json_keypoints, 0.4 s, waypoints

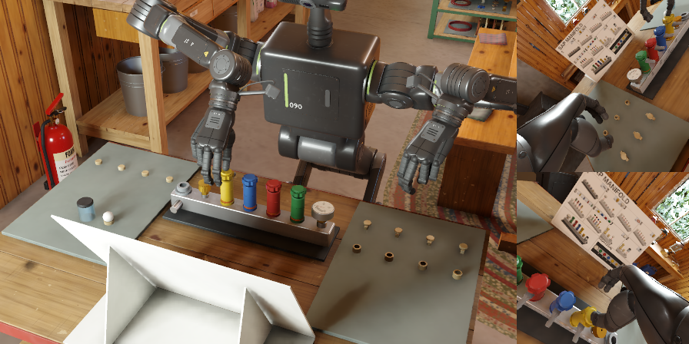R 538 -59 148, 0 0 -100, 100 3 0, 45, tips 15 17 124, 24 76 125, 7 77 126, -10 40 66, -22 39 59. L 439 336 163, 0 0 -100, -93 38 0, 29, tips 15 -25 124, 23 -68 125, 6 -69 125, -10 -40 66, -22 -39 60. Base. Camera 1540 442 896, -77 -32 -56, -38 92 0
{"right": {"points": [537.7, -58.8, 267.8, 505.8, -59.8, 147.7, 570.6, -58.1, 147.9], "thumb": [14.7, 16.7, 124.4], "index": [24.2, 76.2, 125.0], "middle": [6.5, 76.9, 125.7], "ring": [-9.8, 40.4, 66.0], "little": [-21.6, 39.2, 59.5]}, "left": {"points": [438.9, 336.1, 283.2, 416.6, 345.2, 163.2, 461.4, 326.8, 163.2], "thumb": [14.7, -24.9, 124.1], "index": [23.2, -68.4, 125.1], "middle": [6.4, -68.6, 124.8], "ring": [-9.8, -39.9, 65.9], "little": [-21.6, -38.7, 59.7]}, "base": [0.0, 0.0, 0.000]}

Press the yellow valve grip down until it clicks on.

{"right": {"points": [539.3, -62.0, 278.0, 509.0, -63.1, 158.0, 569.9, -61.2, 158.0], "thumb": [15.3, 21.2, 123.7], "index": [23.7, 74.7, 125.0], "middle": [6.5, 74.4, 124.7], "ring": [-9.9, 40.5, 66.4], "little": [-21.3, 39.5, 59.6]}, "left": {"points": [439.5, 336.1, 282.8, 417.1, 345.1, 162.8, 462.0, 326.8, 162.8], "thumb": [14.8, -25.0, 124.1], "middle": [6.4, -68.5, 124.8], "ring": [-9.9, -39.9, 65.8], "little": [-21.4, -38.7, 59.8]}}
